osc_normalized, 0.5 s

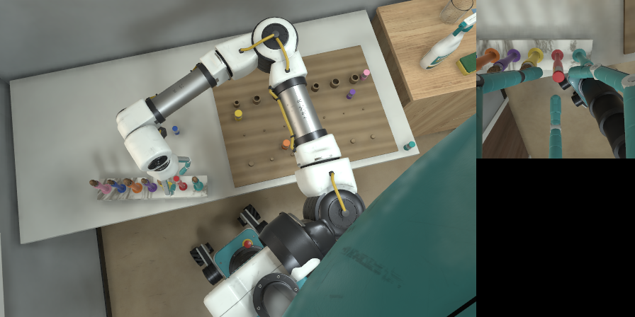R 377 20 195, 0 0 -100, -92 -40 0, 39, tips 0 -26 199, 23 13 199, -22 13 199. Base. Camera 91 1 1212, 20 -16 -97, -62 -79 0

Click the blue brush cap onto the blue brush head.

[0.080, -0.047, 0.083, 0.000, 0.000, 0.000, 0.56, 0.000, 0.000, 0.000, 0.000, 0.000, 0.000, 0.000, 0.000, 0.000, 0.000, 0.000, 0.000]
